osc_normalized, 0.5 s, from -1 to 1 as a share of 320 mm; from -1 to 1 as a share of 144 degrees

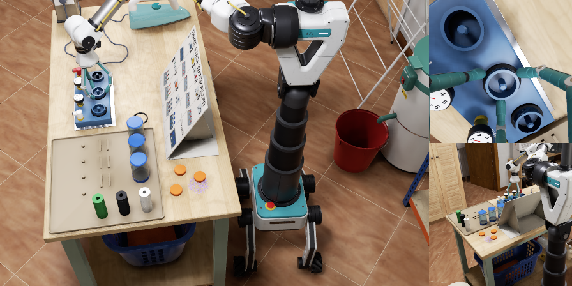R -146 -750 910, 9 8 -99, 82 56 12, 52, tips 0 -32 198, 29 17 199, -27 16 199. Base. Camera 1321 -378 2414, -62 4 -78, 5 100 1

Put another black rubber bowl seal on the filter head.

[0.014, 0.023, 0.063, -0.001, 0.001, -0.002, 0.19, 0.000, -0.030, 0.004, 0.019, 0.010, 0.000, -0.023, 0.014, 0.000, 0.000, 0.000, 0.000]
